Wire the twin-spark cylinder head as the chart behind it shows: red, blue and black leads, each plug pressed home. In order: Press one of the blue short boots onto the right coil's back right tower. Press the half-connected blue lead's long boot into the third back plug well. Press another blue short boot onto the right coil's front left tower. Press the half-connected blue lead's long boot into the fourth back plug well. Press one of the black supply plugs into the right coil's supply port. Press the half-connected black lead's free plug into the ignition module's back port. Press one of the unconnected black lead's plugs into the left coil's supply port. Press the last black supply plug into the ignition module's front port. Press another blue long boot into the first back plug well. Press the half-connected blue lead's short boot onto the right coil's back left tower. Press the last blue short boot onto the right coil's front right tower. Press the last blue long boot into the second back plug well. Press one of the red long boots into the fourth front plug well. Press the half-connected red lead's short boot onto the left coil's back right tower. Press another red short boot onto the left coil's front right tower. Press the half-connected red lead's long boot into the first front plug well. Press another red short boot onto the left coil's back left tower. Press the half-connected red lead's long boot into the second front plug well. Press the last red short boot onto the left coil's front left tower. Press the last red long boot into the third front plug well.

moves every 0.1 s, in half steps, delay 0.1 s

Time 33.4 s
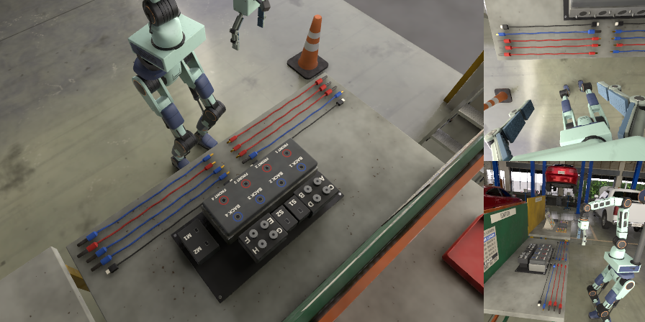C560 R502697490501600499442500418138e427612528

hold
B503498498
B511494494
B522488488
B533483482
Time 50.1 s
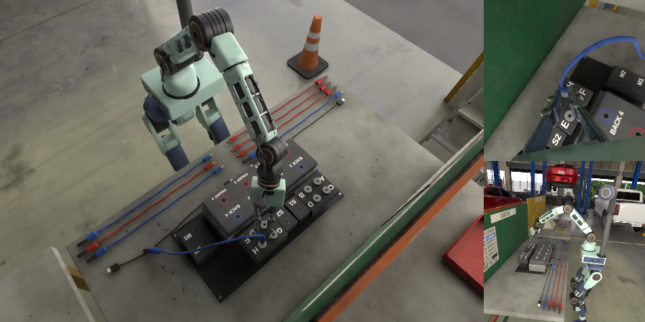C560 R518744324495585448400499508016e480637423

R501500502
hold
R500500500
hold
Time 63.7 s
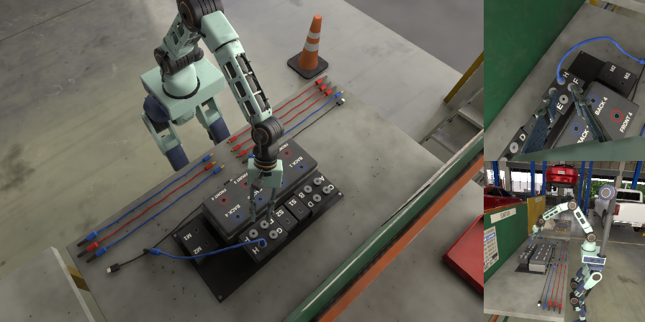C560 R516735336497587451400498503033e472627431

R443452538524474501500
R439460531524472504500
R437466520522472505500
R435474512522474505500
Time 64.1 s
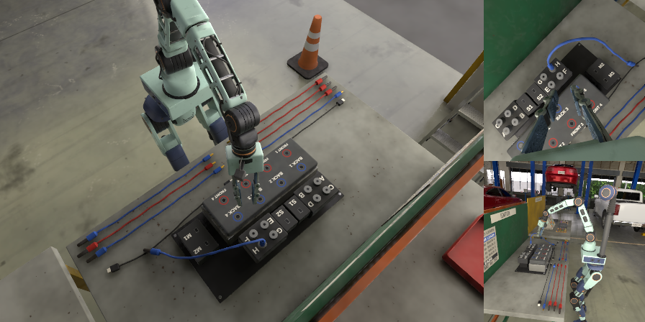C560 R505724345505594465401499484033e457620435

R430480506522474505500
R430486497521474508500
R431490491520474509500
R431496484520474509500
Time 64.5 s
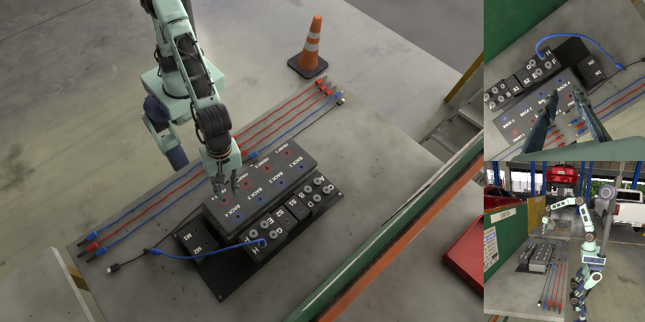C560 R489718348507598481407499464033e450620433

R429498481519472512500
R431502477517472513500
R433504476517474513500
R434508473516474514500
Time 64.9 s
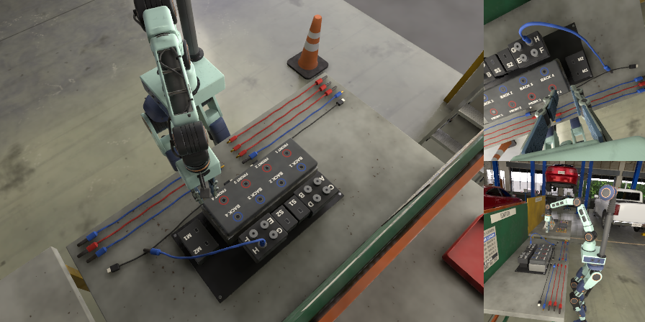C560 R474716345502600496416500445032e447624424

R434510470514472515500
R438514468514472515500
R439518467511474514500e492540449
R441522466512474516500e494540452
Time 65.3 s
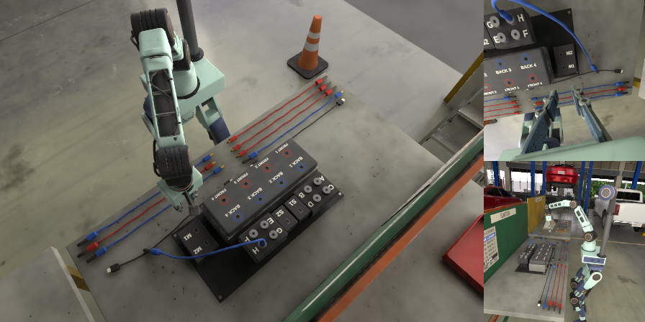C560 R457718338490599509432500427033e446632413

R440524464511474517500e499542453
R443530462511472517500e504546457
R446536463509472518500
R451546462507472519500
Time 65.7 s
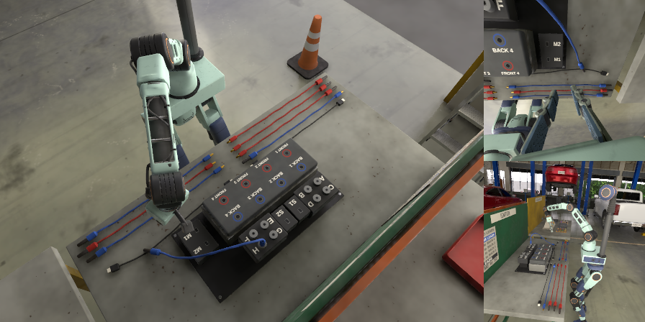C560 R443723330476596515448500415033e445641402

R454556465506474517500
R460566466505476516500
R465574467505478516500
R476580473501484513500
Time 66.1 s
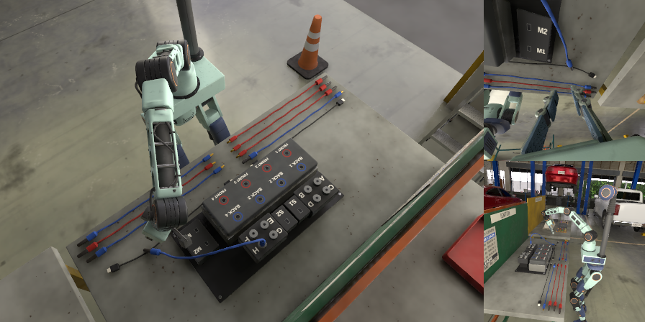C560 R432735322462591514466500406033e447652394

R482584478500486512500
R489576486500490507500
R495568489500494504500
R497556495499496503500
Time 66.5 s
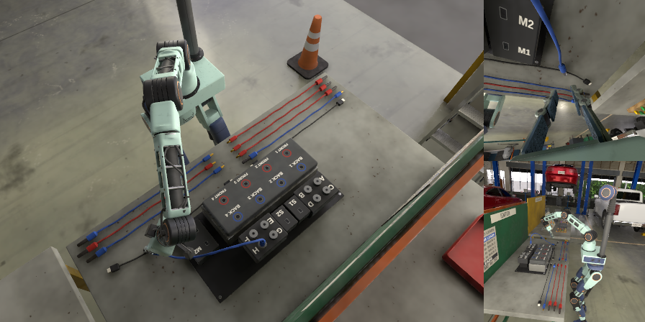C560 R428752317453587512476500403032e449663389

R499548498
R500534500
R502526499
R502512499
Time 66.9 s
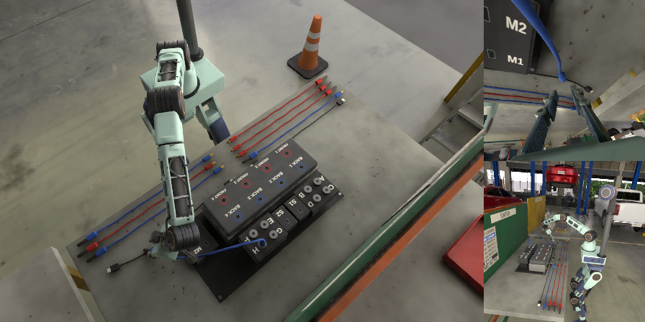C560 R427761316452587511477500403033e450668386

hold
R500500500
hold
R500502500
R497506499
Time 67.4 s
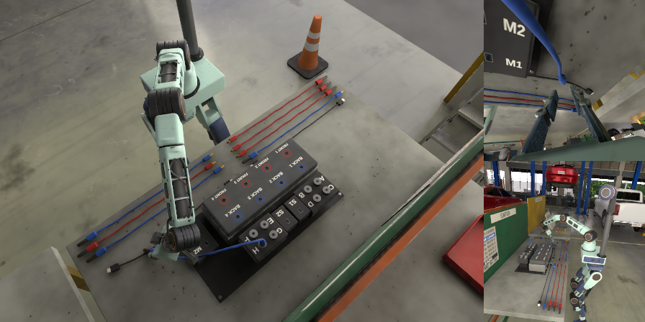C560 R428764316452587511477500403033e450669386

R494514501
R491524501
R489532502501500502500
R489538502
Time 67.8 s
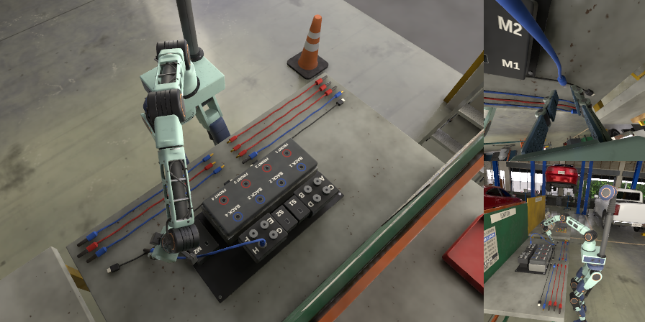C560 R426767316452587511477500403033e450670386

R491536501
R494532501
R496526500
R496522500
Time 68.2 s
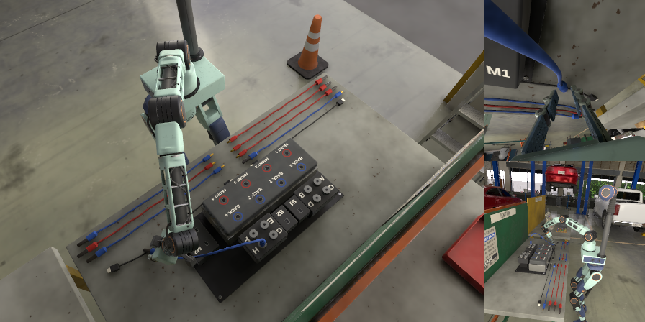C560 R425775316451586512477500403032e449675384

R497516502
hold
R500502500
hold
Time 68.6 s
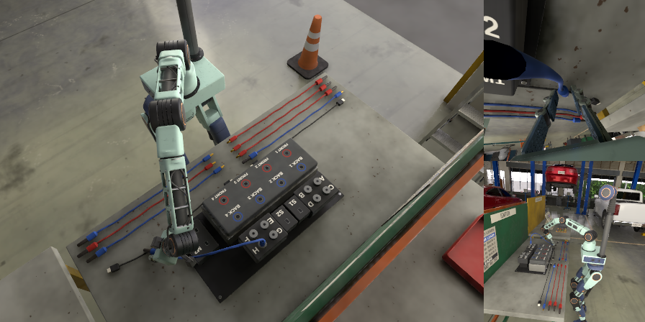C560 R424778317451586511477500403033e449676384

hold
R500498500500500500478
hold
hold
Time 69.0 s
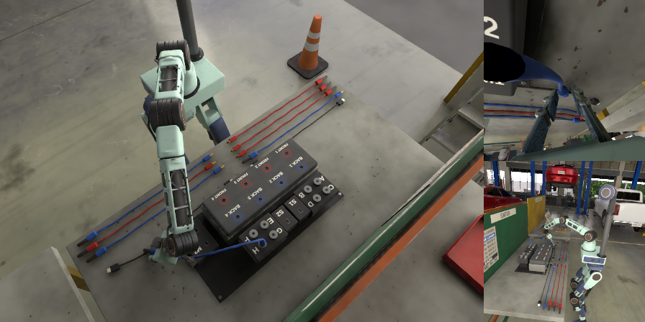C560 R424778317451586511477500403030e449676384

hold
hold
hold
hold
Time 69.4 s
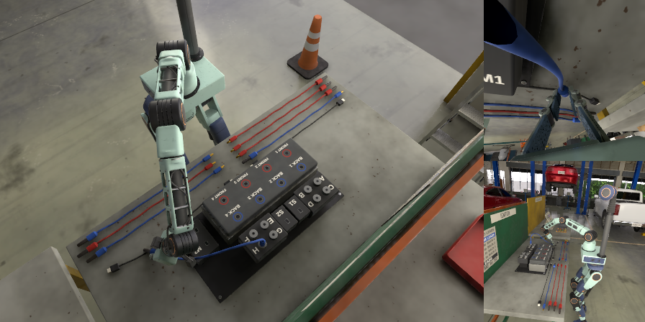C560 R424778317451586511477500403021e449676384

hold
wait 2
R500490500499500498500
R500478500
R500464500500500496500
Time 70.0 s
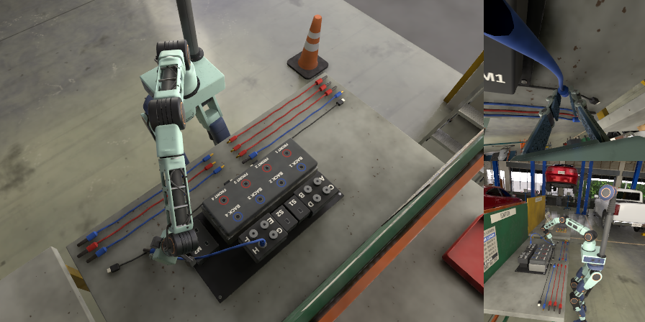C560 R424777316452587511478500403020e449675384

R501454502500500493500
R503440505498502489500
R506430510497504488500
R508426514498506485500
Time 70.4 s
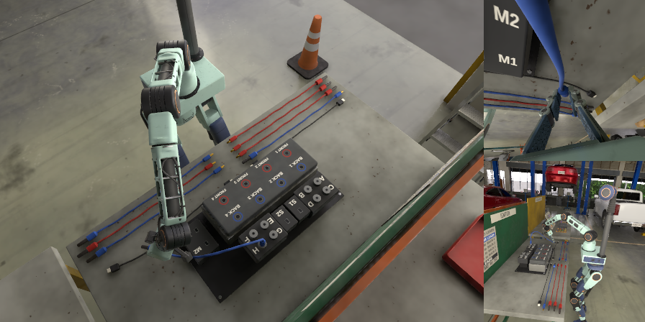C560 R424766317457590510477500403021e447667387

R510428515497506483500
R514432519496506479500
R522434524495508477500
R526438526494512475500e464442541
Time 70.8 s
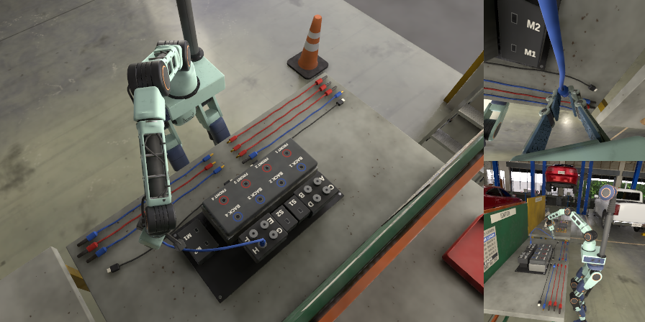C560 R427752321468594508473499404021e441652394

R530440529494514475500e465442546
R532446532493514474500e471446549
R536450532491514475500e476448553
R538456535491514475500
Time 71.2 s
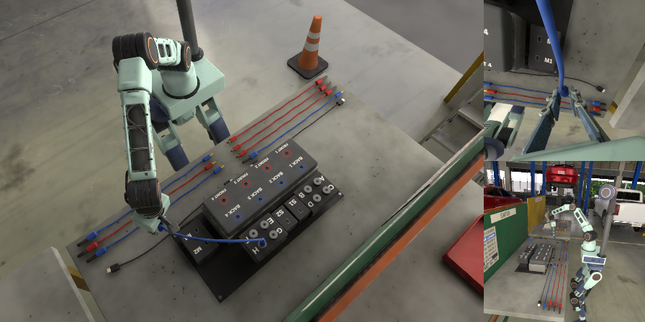C560 R433740327487599504464499407021e435639404

R539460537490516476500
R542464537490518476500
R546466540490518476500
R548472539489518479500
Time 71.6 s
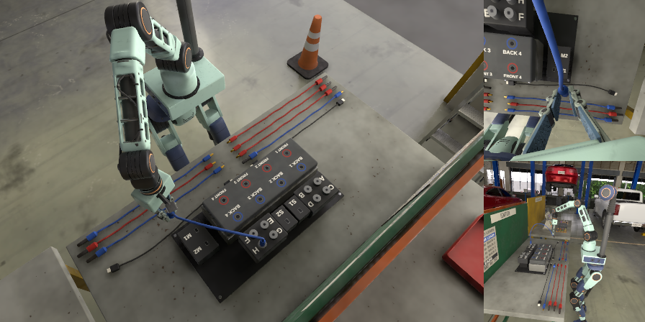C560 R443731335505600496453499412020e431628417

R549474538490520480500
R552478538488522481500
R555480539488522481500
R558482537488522484500
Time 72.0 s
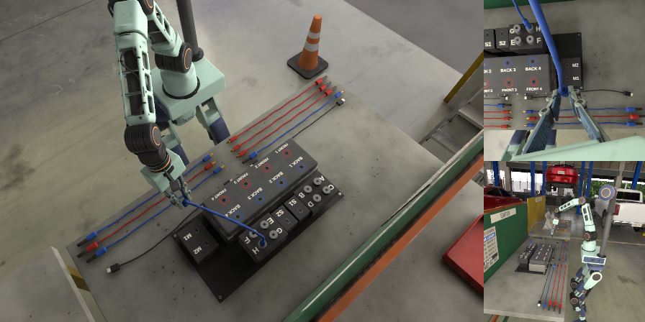C560 R454726343518597485440499420020e432620431

R562486535489522486500
R563490534487524487500
R562492532487524487500
R564492531488524489500
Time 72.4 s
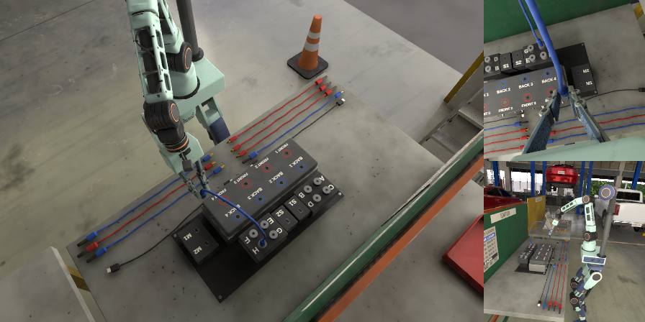C560 R470723352525592469425499434020e436614445

R566494530489526490500
R568498526490528495500
R567502524490526495500
R568504521491526494500
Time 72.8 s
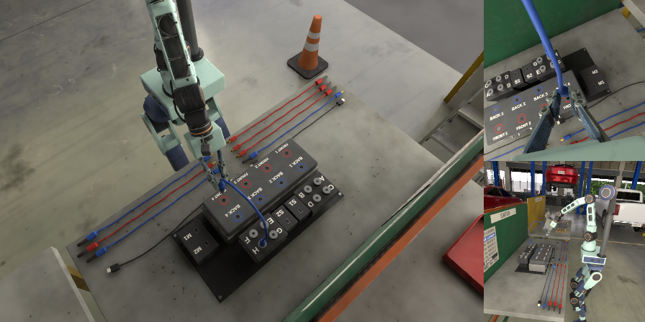C560 R485723358523587456413498451020e440612454

R565506518492526495500
R568510514493526497500
R568514511493528497500e542508481
R564522507494528499500
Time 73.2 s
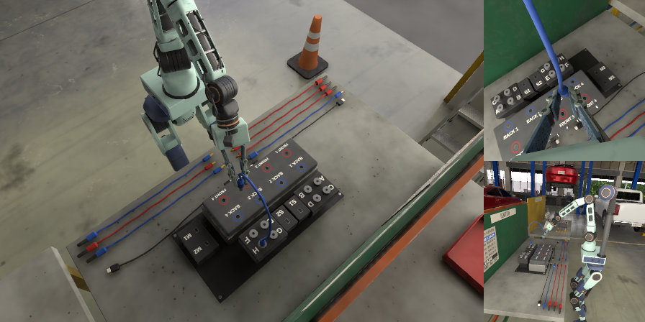C560 R500725361516584448405498468020e445613454

R565534506494526499500
R553540502494522499500
R539544502496516498500
R524542504499510498500
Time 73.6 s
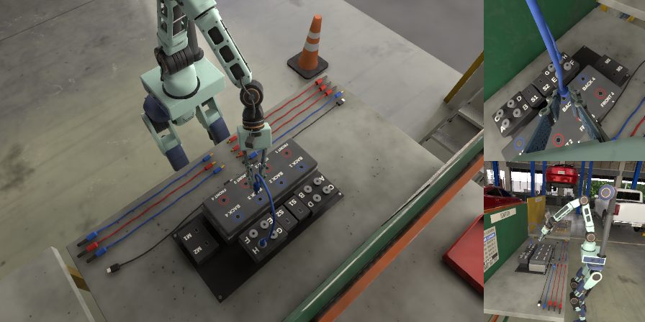C560 R513732362506582443401497486020e457616447

R513538501
R507532500500502500500
R503524501
R501514502
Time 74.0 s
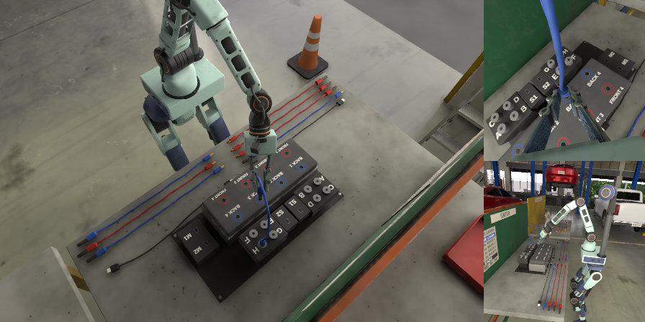C560 R516740362504582442401498489020e464619443

hold
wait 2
R500502500
R501506502
R501510502
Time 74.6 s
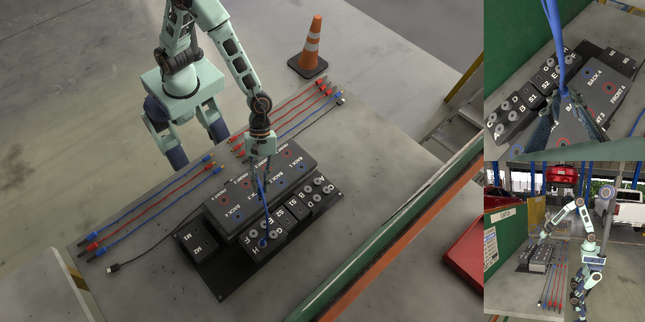C560 R516742363504582442401498489020e466620442

R501510502498502501500
R500508500
R500508500
R500508500
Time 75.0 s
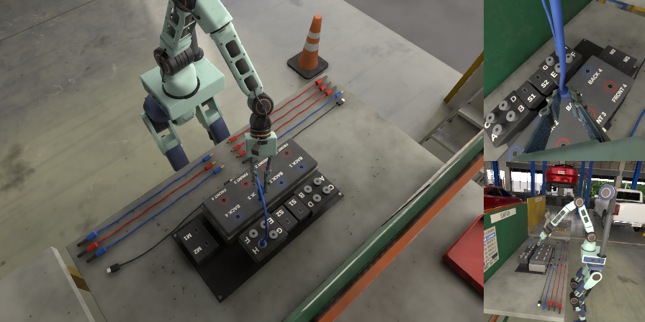C560 R516744363503581442400497490020e467621442

R498508501
R498510501
R498512501
R499514503
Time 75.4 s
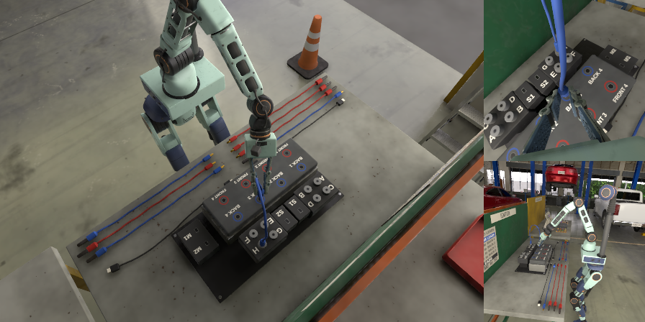C560 R516745363504581441400498490020e468621442

R499512503
R499512503
R500512500
R500510500
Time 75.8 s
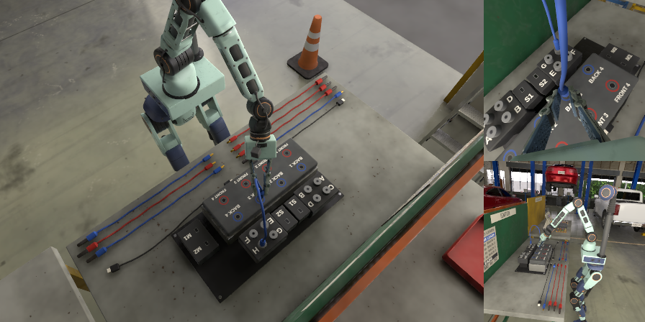C560 R516748363504581441400497490020e470622441

R499510503
R499514503
R499516503
R499514503
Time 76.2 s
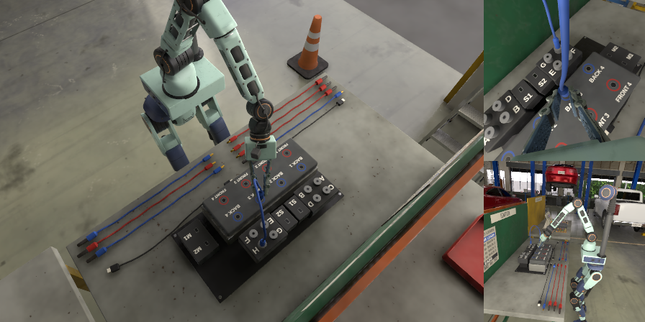C560 R516749363504581441400498490020e471623440

R499514503
R498518501
R499522503
R499526503
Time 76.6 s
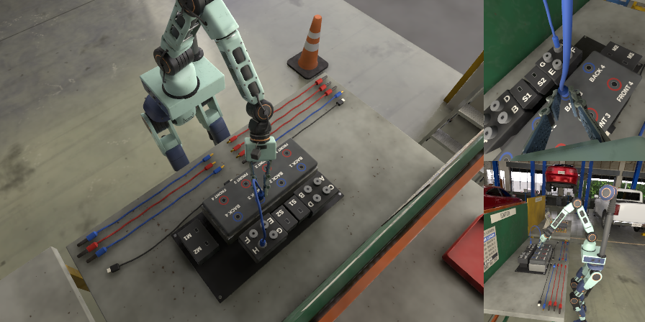C560 R516750363504580441400498491020e472623440

R499528503
R498526501
R498526501
R498526501
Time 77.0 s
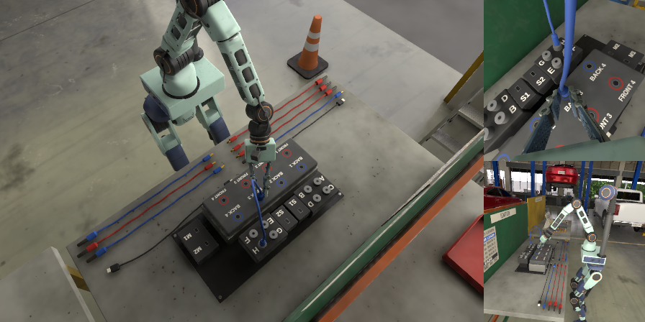C560 R516753363504580441400498490020e474624440

R499526503
R499524503
R499526503
hold
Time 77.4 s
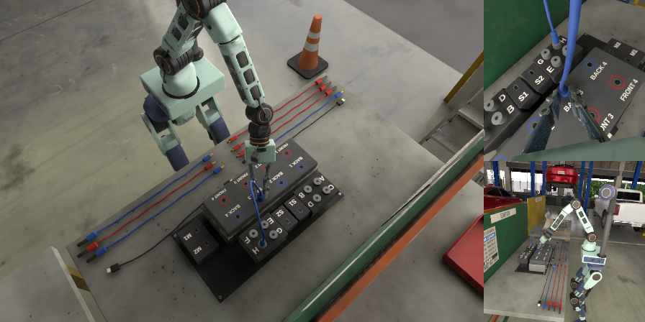C560 R516754363504580440400498490020e476625439

R502502496500500500500
hold
hold
hold
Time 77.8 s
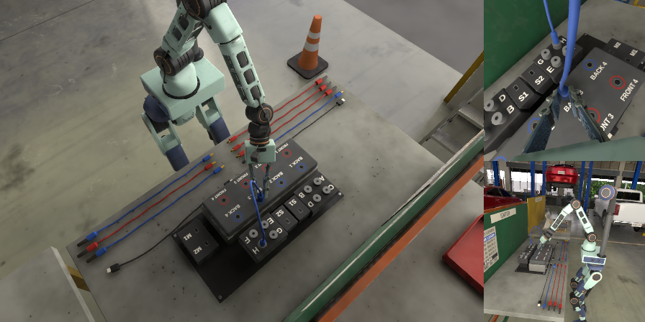C560 R516754363504580440400498491020e475625440

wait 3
R502500499
R501498497
R501496497
R501494497
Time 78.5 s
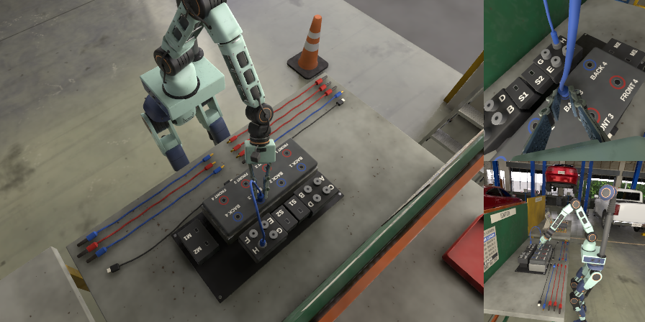C560 R516754363504580440400498491020e475625440

hold
hold
hold
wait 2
R502496499498500501514
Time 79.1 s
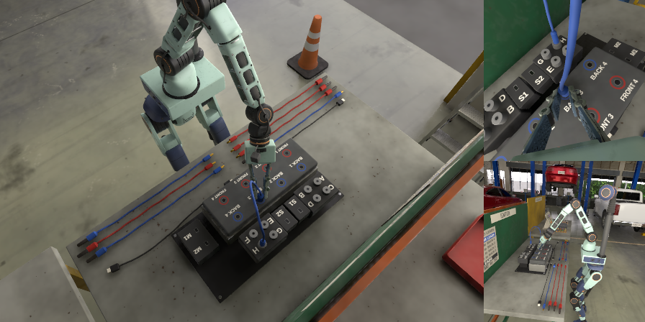C560 R516754362504581441400498491020e475625439

R502498499498500501507
R502498499
hold
R500492507
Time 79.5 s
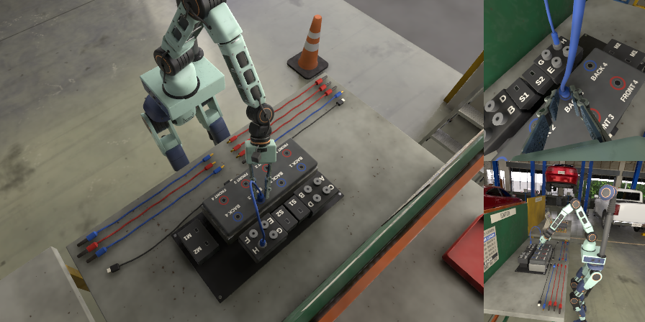C560 R516754362503580440400497491028e475625439

R499482517
R499472524
R497464530
R497458533
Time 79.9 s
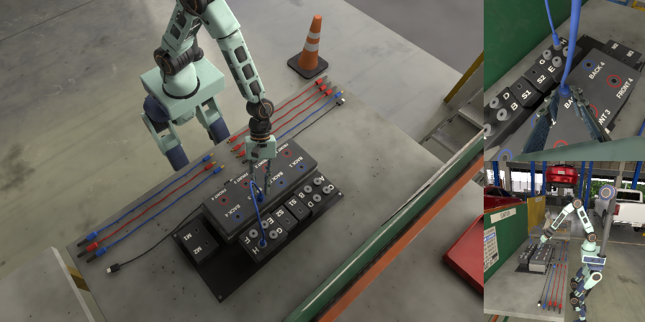C560 R516750365504580440400497491028e472623442

R497458530
R499468524
R500478519
R501488509
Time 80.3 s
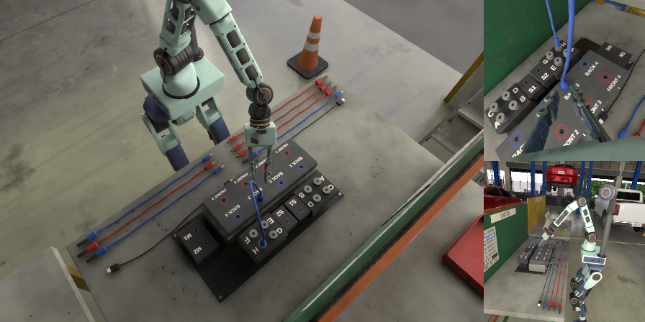C560 R516742372504580440400497490028e466618448

hold
hold
hold
hold
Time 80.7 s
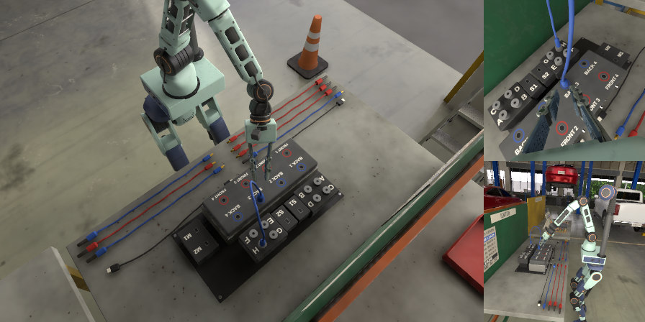C560 R516740373503580440400497491028e464617449

hold
hold
R502500499
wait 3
R492492514504502500497
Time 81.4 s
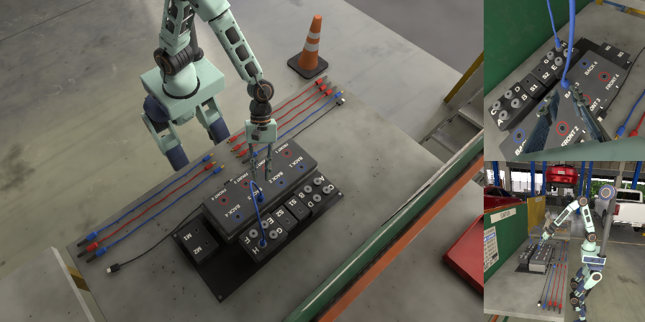C560 R516740373503580440400497491028e465618449

R484484531512506500500
R473480547519512500500
R466482554526518500500
R466484552529518498500
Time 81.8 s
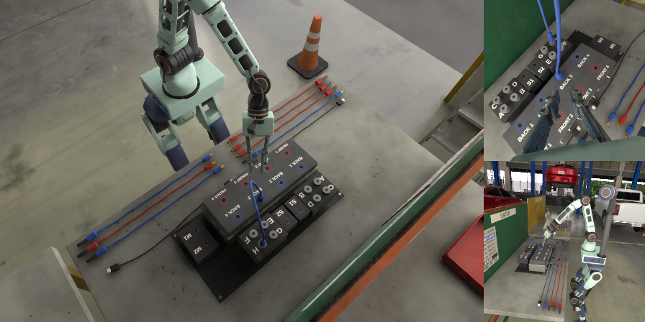C560 R512737381500586449400498497025e459615452

R471488544529518498500
R471494537531518500500
R471500532531518497500
R470504528530518495500
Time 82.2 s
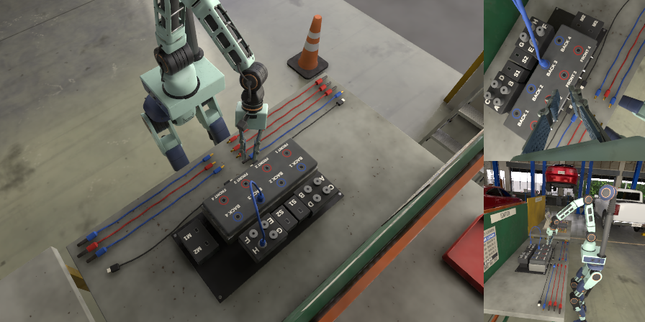C560 R506734390496595469400499510025e453613455

R470504524530518495500
R472506520530518495500
R472510520529518494500
R471512518529518494500
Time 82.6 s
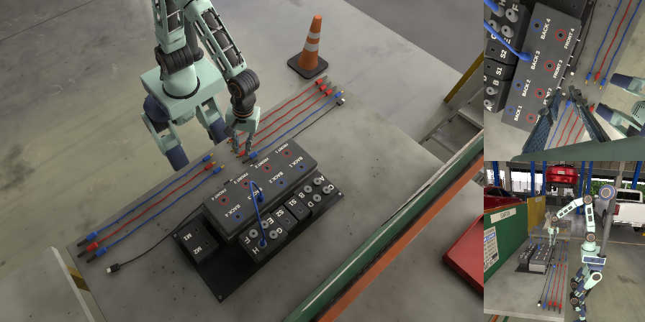C560 R500735396498600491403500524025e451613453

R472512515528516492500
R472514512528516492500
R471514511527518490500
R472516508529518489500
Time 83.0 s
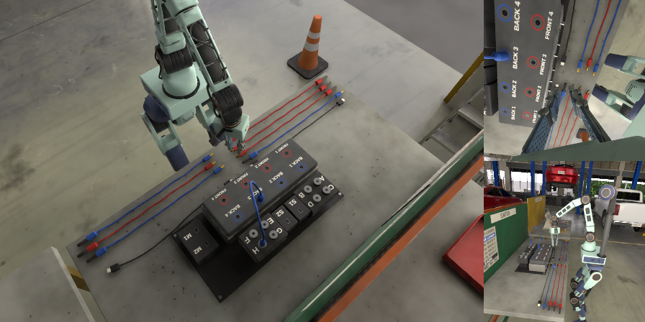C560 R495736399504600509406500534025e450614448

R471520506528518488500
R472522504526518489500
R470522505525516487500
R472524504524516485500
